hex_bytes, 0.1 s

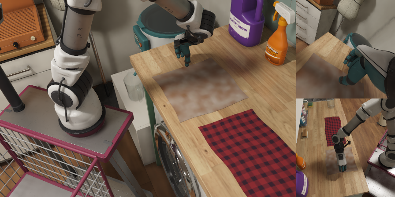R 59 693 878, 0 100 0, -35 0 94, 43, tips 15 18 124, 21 76 126, 4 76 126, -12 77 122. Camera 1668, -8 71 70, 99 11 0

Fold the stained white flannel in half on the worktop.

7FB8028088008008008B9800800800800800800800800800800800800
